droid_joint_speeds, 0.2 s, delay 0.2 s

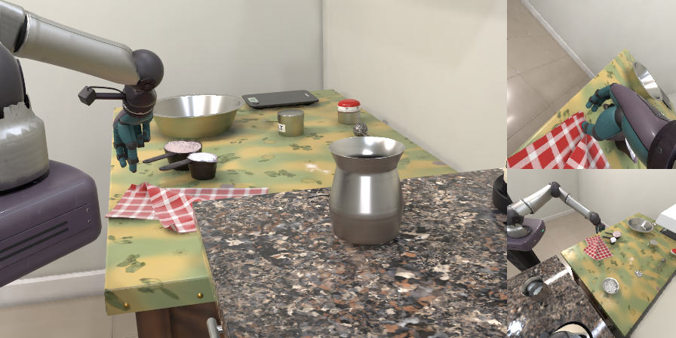R joints -61 80 -65 83 -63 -64 85, 581 313 66, 0 0 -100, 50 87 0, 28, tips 15 26 124, 24 68 126, 7 69 125, -10 40 66, -22 40 59. Torso joints 697. Camera -343 -652 483, 77 55 -32, 56 -82 -5

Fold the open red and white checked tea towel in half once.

[-0.17, -0.07, -0.05, 0.70, 0.29, 0.12, 0.04, 0.71, 0.000, 0.000, 0.000, 0.000, 0.000, 0.000, 0.000, 0.000, 0.000, 0.000, 0.000, 0.000, 0.000, 0.000, 0.000, 0.004]
